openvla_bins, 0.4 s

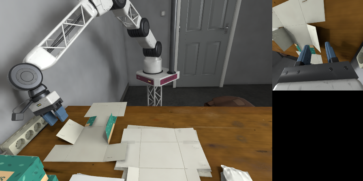R -311 113 555, 41 84 37, -91 34 23, 44. Camera 403, -7 -90 -43

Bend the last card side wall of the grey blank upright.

143 151 137 128 133 117 120
